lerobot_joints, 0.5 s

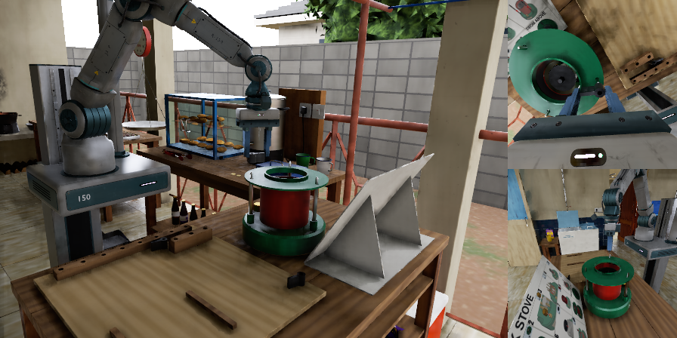R joints -20 29 18 97 -10 56 70, 493 288 1071, 1 0 -100, -48 -88 0, 46. Torso joints 591. Camera 1156 -418 1279, -67 70 -26, 72 69 2
{"j1.pos": -20.5, "j2.pos": 28.6, "j3.pos": 17.8, "j4.pos": 96.9, "j5.pos": -10.4, "j6.pos": 56.0, "j7.pos": 70.5, "grip.pos": 42, "t1.pos": 591.4}

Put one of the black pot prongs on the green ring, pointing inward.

{"j1.pos": -21.0, "j2.pos": 30.2, "j3.pos": 17.2, "j4.pos": 98.7, "j5.pos": -11.1, "j6.pos": 52.5, "j7.pos": 71.1, "grip.pos": 37, "t1.pos": 591.4}
